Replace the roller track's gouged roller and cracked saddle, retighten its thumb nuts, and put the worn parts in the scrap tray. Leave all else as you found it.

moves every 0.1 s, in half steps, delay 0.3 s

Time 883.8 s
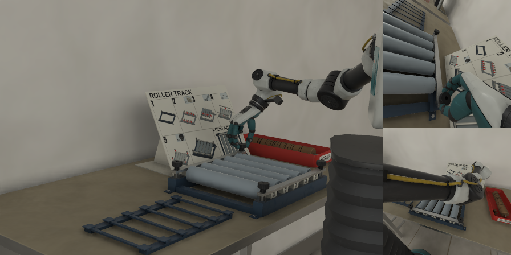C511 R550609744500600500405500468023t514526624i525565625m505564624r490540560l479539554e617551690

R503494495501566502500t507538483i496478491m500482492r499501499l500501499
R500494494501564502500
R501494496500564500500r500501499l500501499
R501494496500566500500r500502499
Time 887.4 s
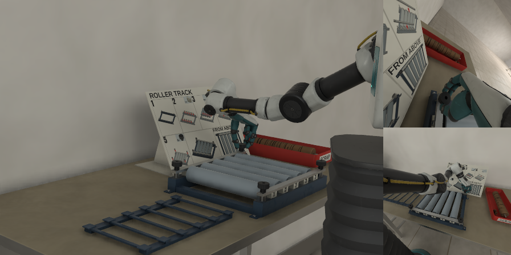C511 R550609744501600500583499555024t514526624i524566626m506565625r490543556l478542551e583558669

Rt500493500i500508499m501509499r500498506l500499504
Ri500502500m500503500r500499504l500499503
Rl500499504
Rr500500502l501499504
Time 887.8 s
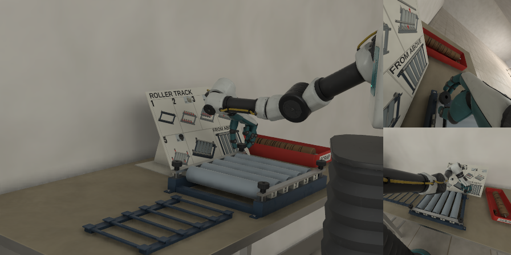C511 R550609744501600500583499555042t515518624i523576626m506575625r490542558l478540552e583558669

R503496497501492502500t500501500i500499500m500499500r500500502
R503496497501478502500r500500502
R503496497500456500500r500500502l500500501
R503496497500436500500r500500502
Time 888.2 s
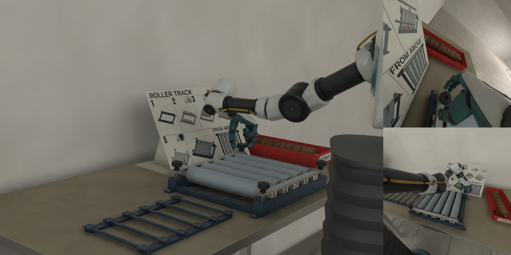C511 R550609744501600500583499555048t515515624i523578626m506578625r490540562l478539558e583558669

R503496497500424500500r500500502
R503496497500420500500
R501494498500418500500
R501496498500418500500
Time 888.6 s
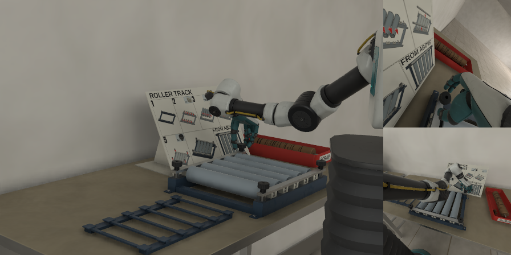C511 R550609744500600500567500574047t515516624i523578626m506578625r490540565l479539559e592566669

R501496498501418502500
R501496498499418502500
R499494498499418502500
R499496498498418501500
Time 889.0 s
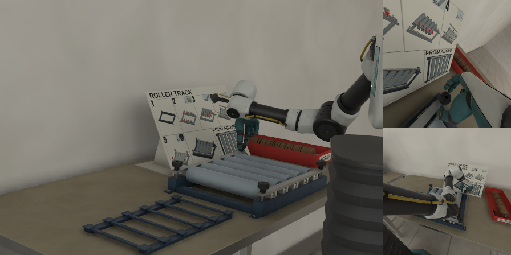C511 R550609744501600500519500598047t515516624i523578626m506578625r490540566l479539559e611572673

R501496498500418500500
R502496499501418502500
R500494500499420502500
R500494500499420502500
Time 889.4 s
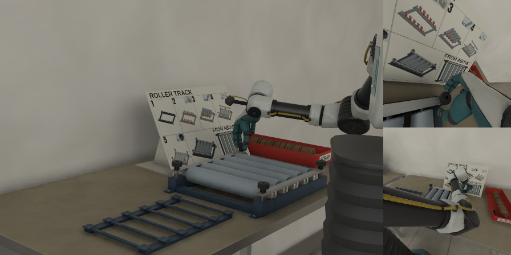C511 R550609744501600500466500594047t515516624i523578626m506578625r490540566l479539559e630566681

R500494500499422502500
R502496501500426500500
R501496502500428500500
R501496502500428500500
